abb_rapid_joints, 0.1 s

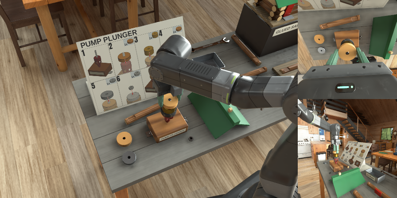R joints -23 18 83 0 79 32, 480 108 180, 0 0 -100, -16 -99 0, 56. Torso joints 355. Base. Camera 42 487 952, 50 -33 -80, -55 -83 1
MoveAbsJ [-23.0,17.7,83.1,-0.1,79.2,32.3], vmax, fine, tool0;
g_MoveTo 56.2;
Set_torso [355.0];
Set_base [0.0,0.0,0.0];

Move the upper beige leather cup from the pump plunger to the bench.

MoveAbsJ [-23.0,17.0,81.1,-0.1,81.9,32.3], vmax, fine, tool0;
g_MoveTo 41.4;
Set_base [-0.1,0.0,0.0];
